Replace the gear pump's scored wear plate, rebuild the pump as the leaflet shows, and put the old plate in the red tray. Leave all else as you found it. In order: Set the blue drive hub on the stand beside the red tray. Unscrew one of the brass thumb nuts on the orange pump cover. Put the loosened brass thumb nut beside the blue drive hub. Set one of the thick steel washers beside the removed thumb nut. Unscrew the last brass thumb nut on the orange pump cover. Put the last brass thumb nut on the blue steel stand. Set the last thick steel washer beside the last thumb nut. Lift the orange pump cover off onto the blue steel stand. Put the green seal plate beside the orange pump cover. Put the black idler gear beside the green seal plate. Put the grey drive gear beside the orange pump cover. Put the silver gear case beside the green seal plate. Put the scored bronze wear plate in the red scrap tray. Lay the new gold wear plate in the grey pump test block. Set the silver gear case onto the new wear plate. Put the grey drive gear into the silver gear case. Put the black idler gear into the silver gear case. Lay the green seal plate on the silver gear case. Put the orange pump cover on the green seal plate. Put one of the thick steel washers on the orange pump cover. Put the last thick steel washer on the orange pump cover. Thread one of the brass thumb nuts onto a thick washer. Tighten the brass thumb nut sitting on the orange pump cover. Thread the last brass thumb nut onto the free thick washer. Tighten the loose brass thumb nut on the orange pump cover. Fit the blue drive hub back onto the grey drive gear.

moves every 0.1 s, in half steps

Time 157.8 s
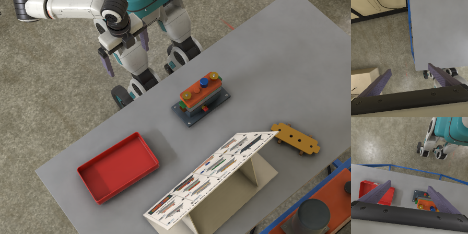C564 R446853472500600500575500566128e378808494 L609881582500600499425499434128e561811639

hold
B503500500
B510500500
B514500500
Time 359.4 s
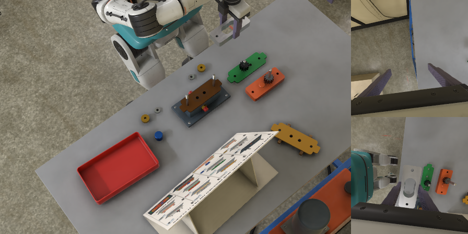C564 R528882518500600500563500422056e465808477 L630881559500600499425499434128e581811615

R501572496
R501572496
R499570497
R500564500
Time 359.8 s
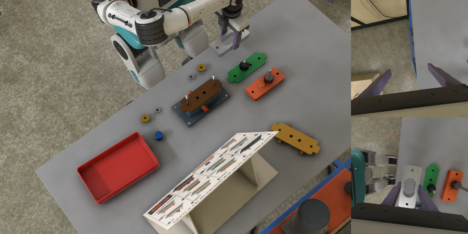C564 R528898517500600500563500422056e469815474 L630881559500600499425499434128e581811615

R500554500
R500544500e512512501
R500532500
R500522500
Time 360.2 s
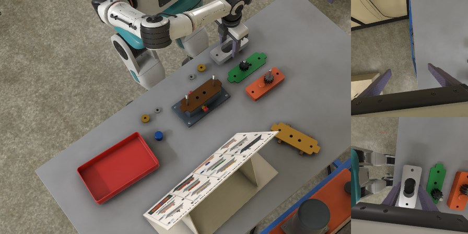C564 R528909517500600500563500422056e471819474 L630881559500600499425499434128e581811615

R500514500
R498508499
hold
hold
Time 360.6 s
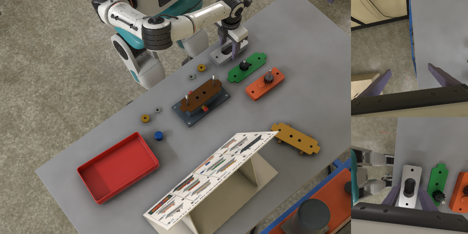C564 R528911517500600500563500422056e472820474 L630881559500600499425499434128e581811615

hold
R499500502500500500518
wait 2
R500500500
hold
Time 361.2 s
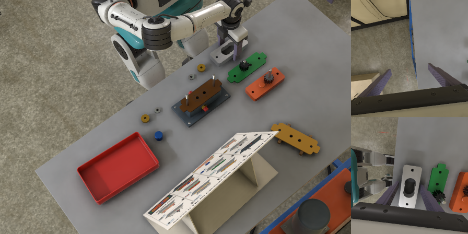C564 R528911517500600500563500422074e472820474 L630881559500600499425499434128e581811615

hold
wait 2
R500482500
R501460503
R499440502
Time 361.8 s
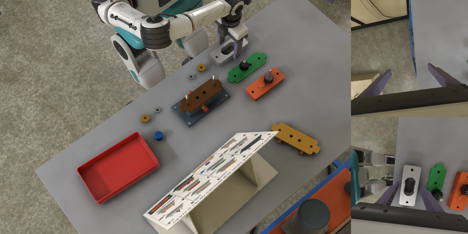C564 R528907517500600500563500422074e471818474 L630881559500600499425499434128e581811615

R499428502
R499420502
R500418500
R498418496
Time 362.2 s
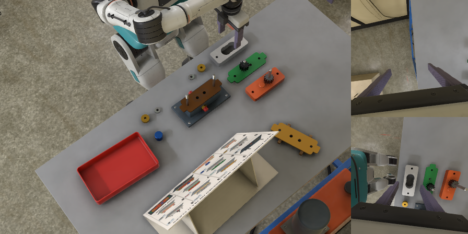C564 R528890517500600500563500422074e467812475 L630881559500600499425499434128e581811615

R493422488e476468511
R483436467
R474452445
R469474431
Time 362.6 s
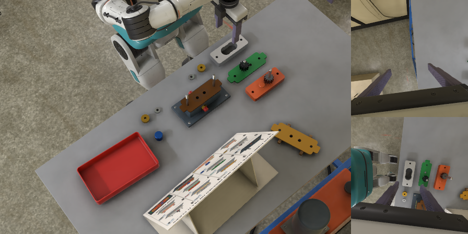C564 R525875510500600500563500422074e459807474 L630881559499600499425499434128e581811615

R466494425
R463502422
R463502422
R462500424
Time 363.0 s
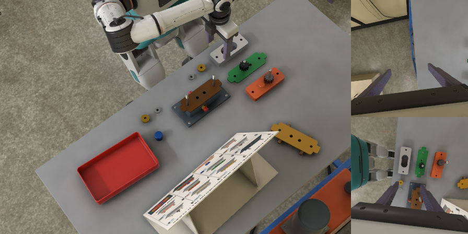C564 R517874493500600500563500422074e447811465 L630881559499600499425499434128e581811615

R460500426e445512478
R460502426
R462502424
R462504424
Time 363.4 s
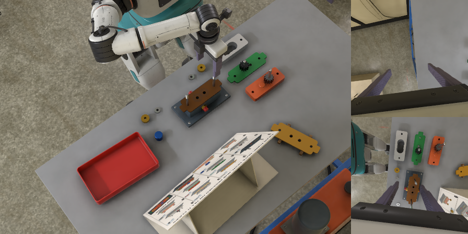C564 R508875476500600500563500422074e435815460 L630881559499600499425499434128e581811615

R464510428
R475534450
R488558475e484520487
R496564492
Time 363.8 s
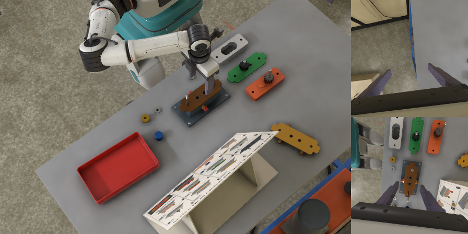C564 R502882465500600500563500422074e428820457 L630881559500600499425499434128e581811615

R498560499
R500552500
R502540501
R502528501
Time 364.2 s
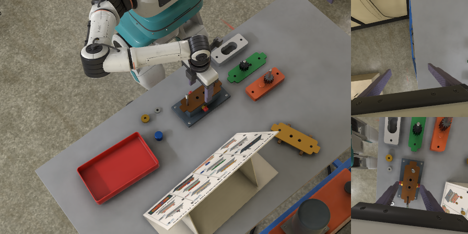C564 R502894465500600500563500422074e428824455 L630881559500600499425499434128e581811615

R500518500
R500510500
hold
hold
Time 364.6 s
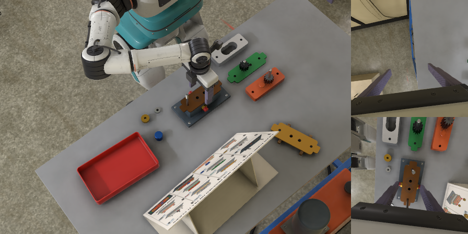C564 R502896465500600500563500422074e428826454 L630881559500600499425499434128e581811615

hold
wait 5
R500506500
R498512499
R498516499
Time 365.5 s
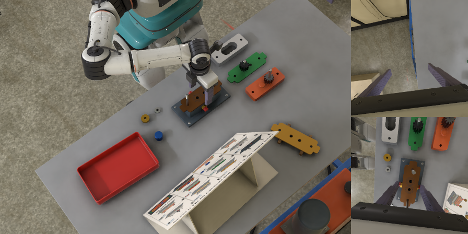C564 R502898465500600500563500422074e428826454 L630881559500600499425499434128e581811615

R499514497
R501510498
R501506498
hold
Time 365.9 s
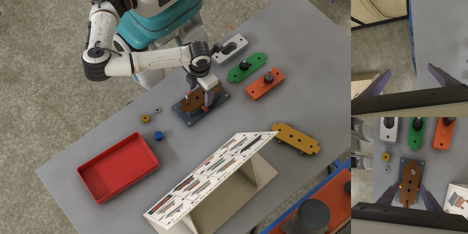C564 R502900465500600500563500422074e428827454 L630881559500600499425499434128e581811615

hold
hold
R500502500
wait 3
R500500500500500500460
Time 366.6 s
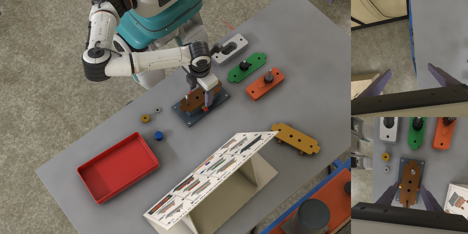C564 R502900465500600500563500422074e428827454 L630881559500600499425499434128e581811615

R500500500500500500460
R500500500500500500460
R500500500500500500460
R500500500500500500490
R500500500498500499490
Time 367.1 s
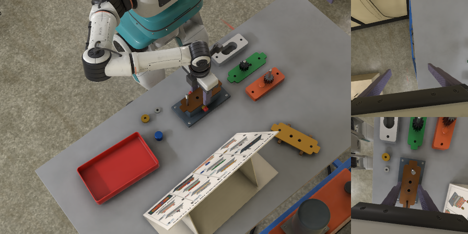C564 R502900465500600500563500422056e428827454 L630881559500600499425499434128e581811615

R500500500498500499490
R500500500500500500500
hold
hold
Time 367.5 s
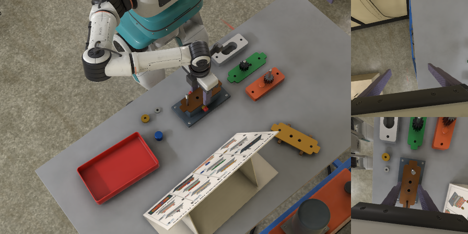C564 R502900465500600500563500422056e428827454 L630881559500600499425499434128e581811615

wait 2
R500496500
R500492500
R498486499
R498482499
R500480500
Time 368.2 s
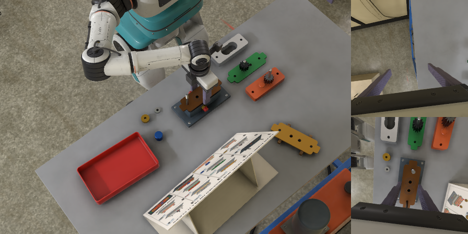C564 R502898465500600500563500422056e428827454 L630881559500600499425499434128e581811615

R501480498
R501476498
R501476498e500484507
R501478498
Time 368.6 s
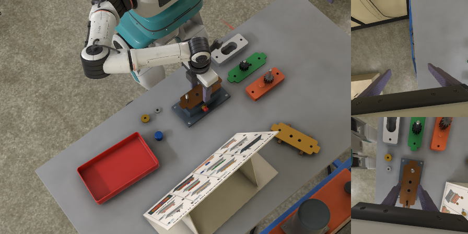C564 R502894464500600500563500422056e428824455 L630881559500600499425499434128e581811615

R498478499
R499476497
R499478497
R501478498
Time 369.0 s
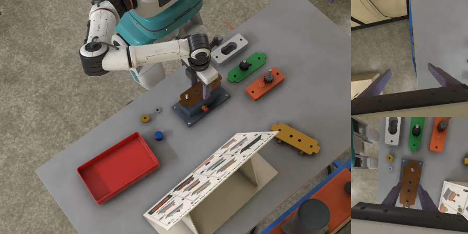C564 R502889464500600500563500422056e427823455 L630881559500600499425499434128e581811615

R501478498
R501478498
R501478498
R501478498
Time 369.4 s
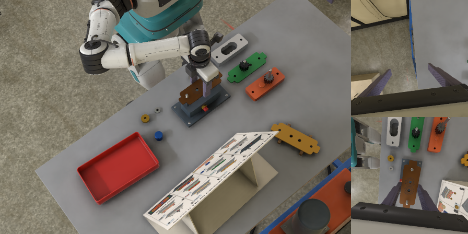C564 R502885464500600500563500422056e428821456 L630881559500600499425499434128e581811615

R501478498
R500480500
R500480500
R500482500
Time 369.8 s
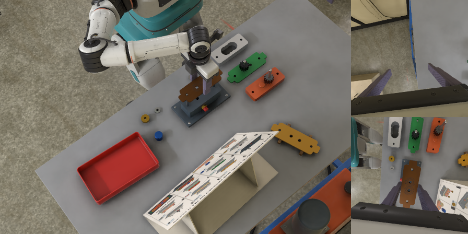C564 R502881464500600500563500422056e428820457 L630881559500600499425499434128e581811615

R500484500
R500486500
R499488502
R501492503
